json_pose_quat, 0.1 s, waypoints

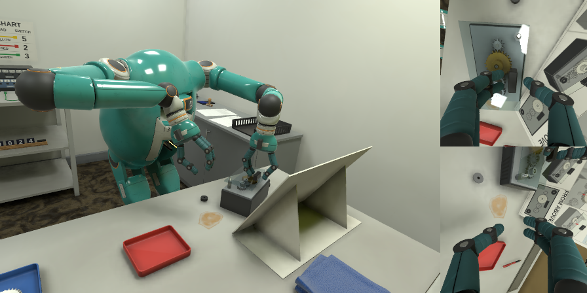R 450 -172 173, 50 19 -85, 77 35 53, 32, tips 0 -25 145, 12 24 147, -12 24 147. L 540 18 124, -2 0 -100, 98 18 -1, 32, tips 0 25 146, 12 -24 147, -12 -24 146. Base. Camera 936 -712 519, -58 74 -35, 76 64 9
{"right": {"position": [0.450, -0.172, 0.173], "rotation": [0.163, 0.526, 0.805, 0.222], "gripper": 0.032, "thumb": [0.000, -0.025, 0.145], "index": [0.012, 0.024, 0.147], "middle": [-0.012, 0.024, 0.147]}, "left": {"position": [0.540, 0.018, 0.124], "rotation": [0.006, -0.639, -0.769, 0.005], "gripper": 0.032, "thumb": [0.000, 0.025, 0.146], "index": [0.012, -0.024, 0.147], "middle": [-0.012, -0.024, 0.146]}, "base": [0.000, 0.000, 0.000]}

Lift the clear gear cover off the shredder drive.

{"right": {"position": [0.449, -0.172, 0.172]}, "left": {"position": [0.540, 0.018, 0.125], "rotation": [0.002, -0.639, -0.769, 0.010], "gripper": 0.031, "thumb": [0.000, 0.023, 0.146], "index": [0.012, -0.022, 0.147], "middle": [-0.012, -0.023, 0.146]}}
